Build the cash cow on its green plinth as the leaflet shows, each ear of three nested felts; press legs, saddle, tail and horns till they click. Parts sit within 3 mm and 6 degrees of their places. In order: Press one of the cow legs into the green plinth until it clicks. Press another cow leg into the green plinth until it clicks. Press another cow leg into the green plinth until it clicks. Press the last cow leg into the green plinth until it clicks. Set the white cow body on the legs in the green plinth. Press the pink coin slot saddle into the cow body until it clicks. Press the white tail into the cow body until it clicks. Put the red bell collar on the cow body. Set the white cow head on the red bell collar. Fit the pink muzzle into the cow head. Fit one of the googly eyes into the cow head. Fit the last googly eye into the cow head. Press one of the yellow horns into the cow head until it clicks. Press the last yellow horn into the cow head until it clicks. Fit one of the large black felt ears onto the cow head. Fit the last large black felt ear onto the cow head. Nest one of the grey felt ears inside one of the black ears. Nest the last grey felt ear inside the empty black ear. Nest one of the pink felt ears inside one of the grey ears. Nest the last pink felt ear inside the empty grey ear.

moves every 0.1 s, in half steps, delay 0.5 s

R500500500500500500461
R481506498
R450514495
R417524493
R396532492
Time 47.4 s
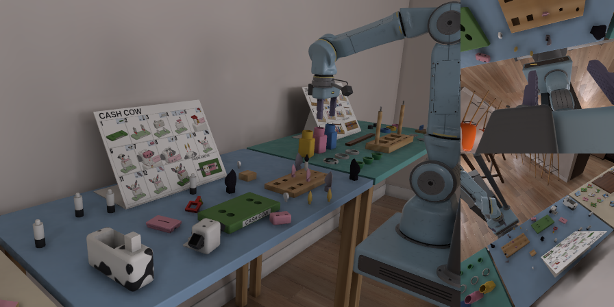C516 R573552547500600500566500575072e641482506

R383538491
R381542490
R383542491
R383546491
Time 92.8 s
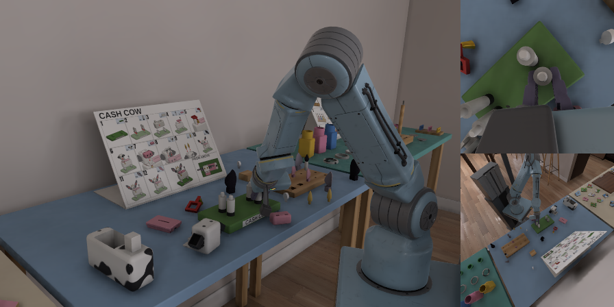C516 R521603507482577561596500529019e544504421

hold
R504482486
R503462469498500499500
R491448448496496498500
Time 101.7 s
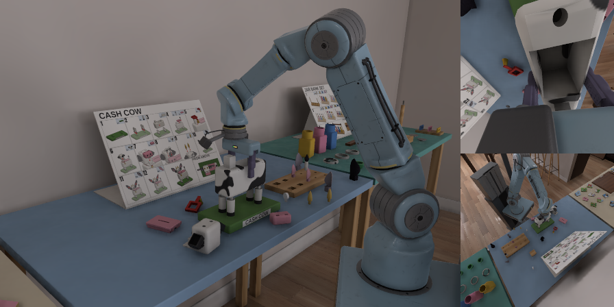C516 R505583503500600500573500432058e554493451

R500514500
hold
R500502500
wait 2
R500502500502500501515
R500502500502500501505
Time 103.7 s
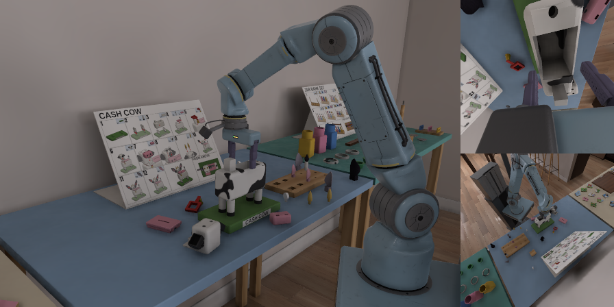C516 R504571503500600500572500431063e559490451

R424526468500568500500
R429554468500566500500
R432578471500562500500
R439598475499554502500
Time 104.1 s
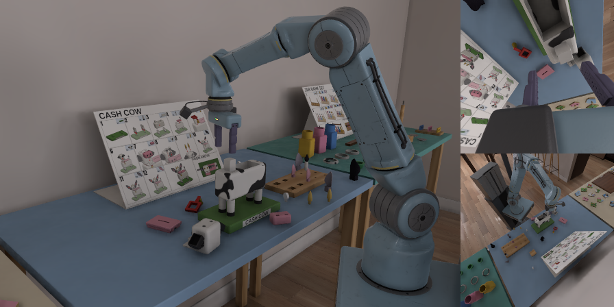C516 R491563498500600500540500408063e551495445

R449610477499544502500
R460614482502536501500
R465610486502528501500
R474590490499520502500e457562483
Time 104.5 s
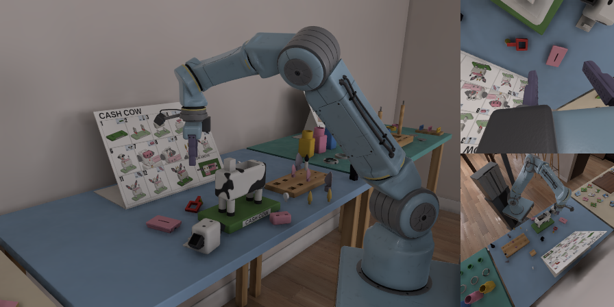C516 R475574491501600500490500400066e535507438

R483562494499514502500
R493532497
hold
hold
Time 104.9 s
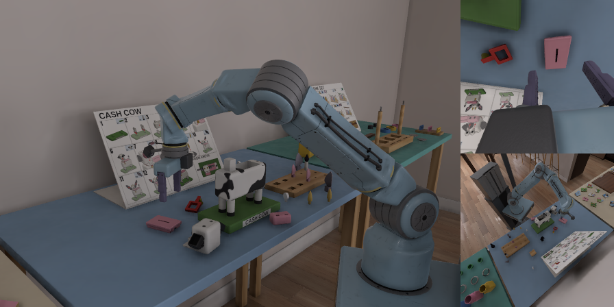C516 R465600486501600500460501408066e521523432

R500502500
hold
hold
hold
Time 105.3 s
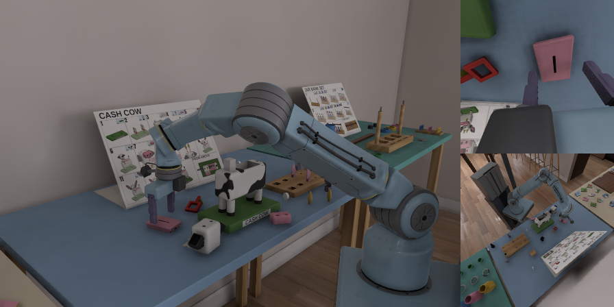C516 R463606485500600500456500410066e517529431

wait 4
R499518502
R497532503499500497500
R496524500
hold
R499500497
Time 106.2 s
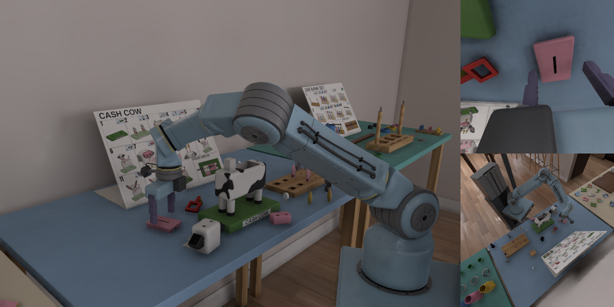C516 R463606485500600500456500410066e517529431

R499500497500500500481
hold
R500500500
hold
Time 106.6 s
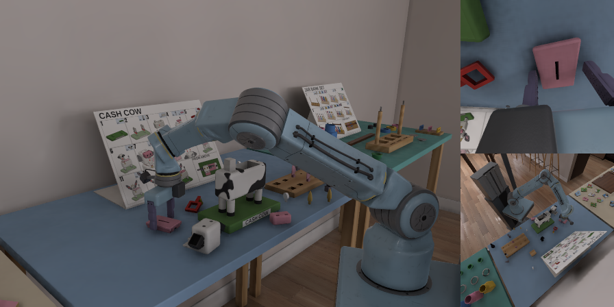C516 R462610486502600500456500410066e515532431

hold
hold
hold
R500500500500500500490
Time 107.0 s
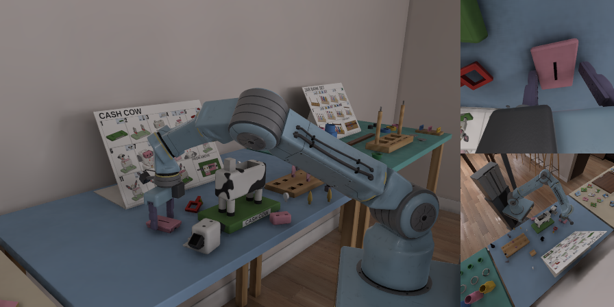C516 R462610485502600500456500410054e515532431

hold
hold
hold
hold
R500468500
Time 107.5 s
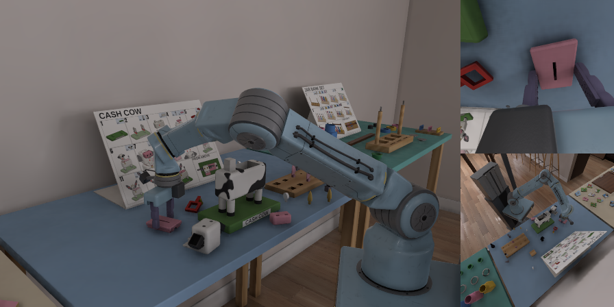C516 R462610485501600500456500410053e515532431

R500432500
R502402501
R502386501500500500500
R500376500
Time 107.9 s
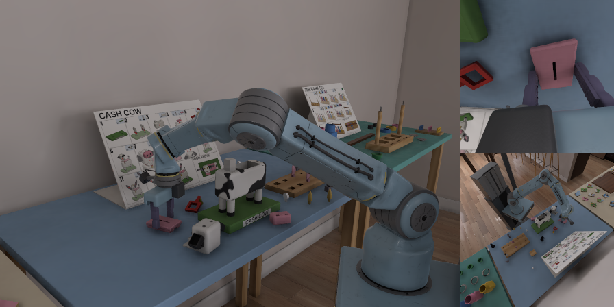C516 R462610485502600499456500410053e515532431

R501376503
R508378506500494500500
R520386509500484500500
R546424519500464500500
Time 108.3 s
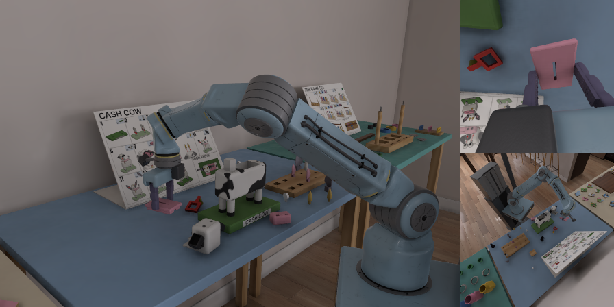C516 R462591485501600499457500410053e521523433

R571466532500444500500
R582490537500434500500
R584498538500432500500
R584500538500434500500
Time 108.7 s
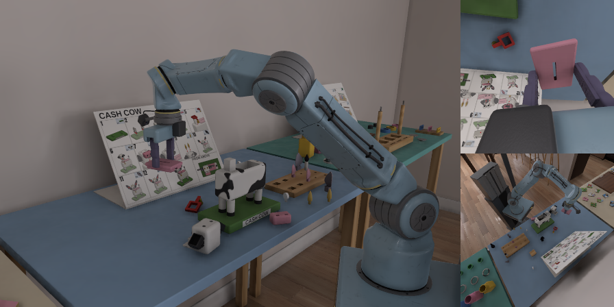C516 R466562487500600500466500406053e529512438

R584500538500434500500
R582502537501432498500
R582506537499434497500
R576526532498442499500
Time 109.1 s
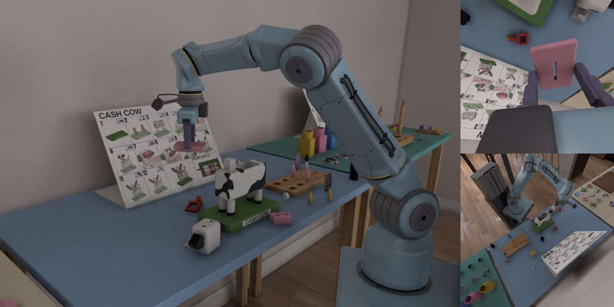C516 R481560494500600500508500400053e544500443

R563546526500452500500
R535554516501472498500
R511552505
R500534500
